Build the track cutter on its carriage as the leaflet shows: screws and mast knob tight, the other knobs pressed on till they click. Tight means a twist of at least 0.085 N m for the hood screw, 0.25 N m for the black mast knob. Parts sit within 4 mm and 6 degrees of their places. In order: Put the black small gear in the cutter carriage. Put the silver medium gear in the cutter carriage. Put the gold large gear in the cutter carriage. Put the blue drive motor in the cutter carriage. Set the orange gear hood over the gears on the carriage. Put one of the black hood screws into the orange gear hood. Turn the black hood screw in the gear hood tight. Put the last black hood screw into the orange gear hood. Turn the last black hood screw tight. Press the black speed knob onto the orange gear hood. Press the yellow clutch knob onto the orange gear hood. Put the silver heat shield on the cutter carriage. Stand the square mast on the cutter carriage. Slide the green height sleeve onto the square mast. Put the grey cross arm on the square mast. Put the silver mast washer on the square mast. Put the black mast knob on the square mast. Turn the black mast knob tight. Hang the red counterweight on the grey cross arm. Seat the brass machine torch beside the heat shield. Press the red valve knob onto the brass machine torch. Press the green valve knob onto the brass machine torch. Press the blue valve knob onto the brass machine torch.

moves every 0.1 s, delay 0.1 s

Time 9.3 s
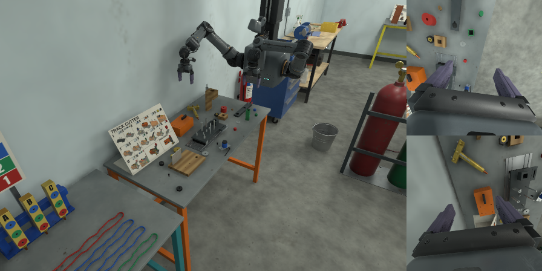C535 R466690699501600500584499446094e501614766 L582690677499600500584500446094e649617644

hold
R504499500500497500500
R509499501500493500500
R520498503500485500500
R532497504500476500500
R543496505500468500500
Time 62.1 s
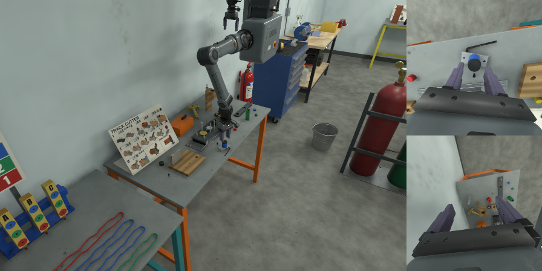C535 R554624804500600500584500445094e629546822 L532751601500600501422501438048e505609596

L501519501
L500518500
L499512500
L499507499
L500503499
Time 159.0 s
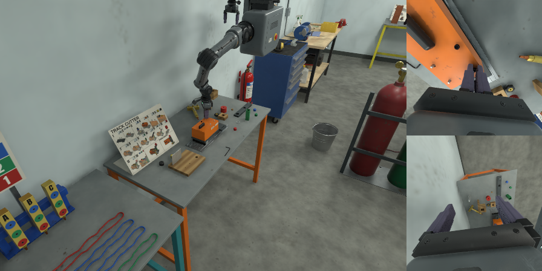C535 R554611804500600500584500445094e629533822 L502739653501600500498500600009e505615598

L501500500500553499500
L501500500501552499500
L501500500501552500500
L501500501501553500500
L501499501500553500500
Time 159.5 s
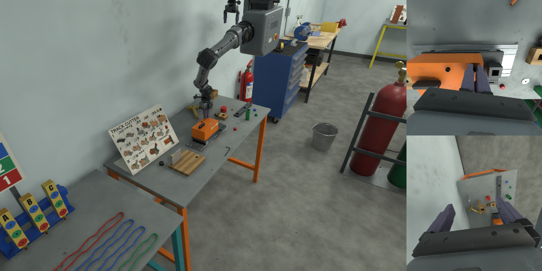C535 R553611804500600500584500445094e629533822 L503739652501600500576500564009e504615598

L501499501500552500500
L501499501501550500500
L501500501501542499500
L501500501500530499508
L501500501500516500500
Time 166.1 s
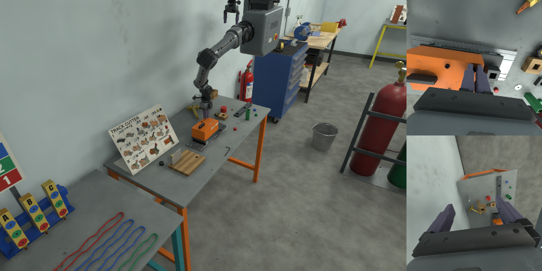C535 R553611804500600500584500445094e629533822 L503739652500600499566500576009e504615598

L501500500501553500500
L501500500501553499500
L501500500500551499500
L501500500500542500500
L501499500500531500508
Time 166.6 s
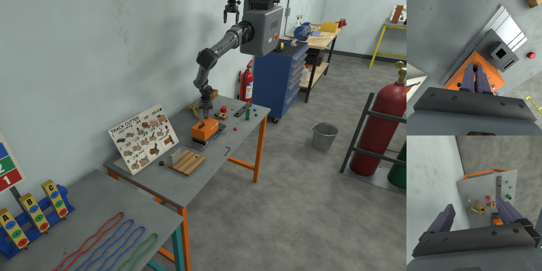C535 R553611804500600500584500445094e629533822 L503739652500600500599500485009e504615598

L501499500500517500500
hold
hold
hold
hold
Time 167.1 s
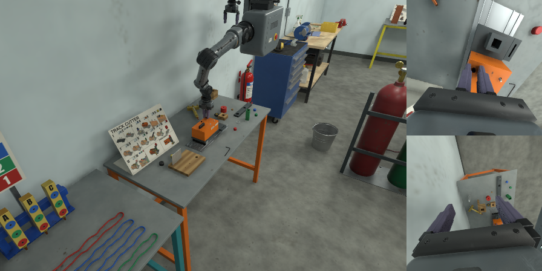C535 R554611804500600500584500445094e629533822 L503739652500600500590500457017e504615598

L499500500500498500500
L500500500500489500500
L500500500500477500500
L500500500500463500500
L500499500500452500500
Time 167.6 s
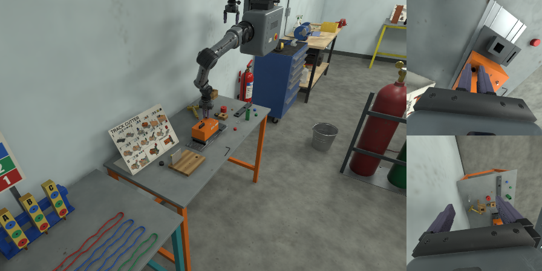C535 R554612804500600500584500445094e629533822 L503739652500600500599500490017e504615598

L500499500500448500500
L500500501500447500500
L500500501500447499500
L500500500499447499500
L500500499499447500500
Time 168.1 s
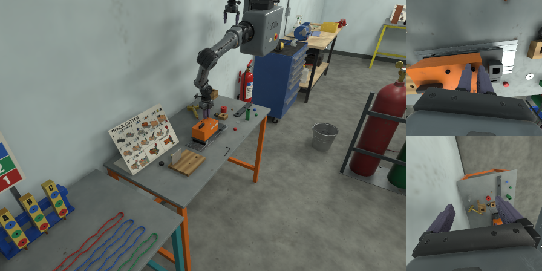C535 R554611804500600500584500445094e629533822 L503738653501600500562499578017e504615598

L501501500499447500500
L500500499500447500500
L499500500500448500500
L500500500499448500500
L500500501499447500500
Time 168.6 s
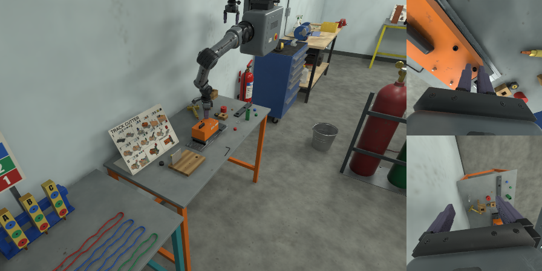C535 R554612804500600500584500445094e629533822 L502739653501600500477500597017e504614598

L500500500500447500500
L500500499500447500500
L500500500499447500500
L500500501499448500500
L500500500500448500500
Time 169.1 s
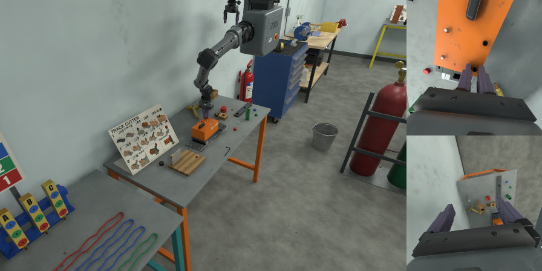C535 R554611804500600500584500445094e629533822 L502739653501600500403501523017e505615598

L500500499500447500500
L500500500500447499500
L500500500500447499500
L500500500499447500500
L500500500499448500500
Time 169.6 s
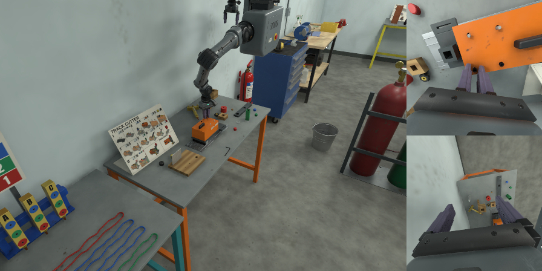C535 R554611804500600500584500445094e629533822 L502739652501600501422501437017e505615598

L500501501500447500500
L499501500500449500500
L500501500500458500500
L500500500500470500491
L500500500500484500500
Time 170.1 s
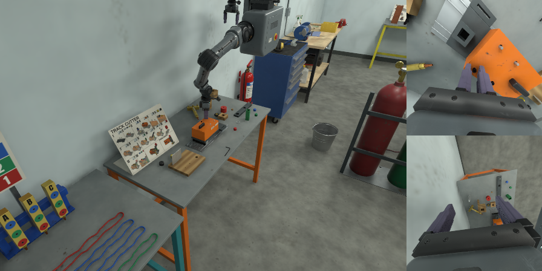C535 R554611804500600500584500445094e629533822 L503739652500600501500501400017e505616598

hold
hold
hold
hold
L500500500500511500497
L500500500500524500506
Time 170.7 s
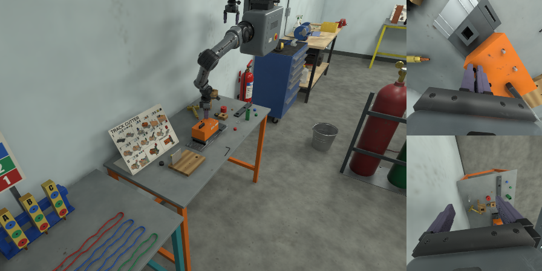C535 R554612804500600500584500445094e629533822 L503739652500600501506501400009e505616597

L500500500500537500500
L500500500500547500500
L500500500501551500500
L500500500501552500500
L500500501500553500500
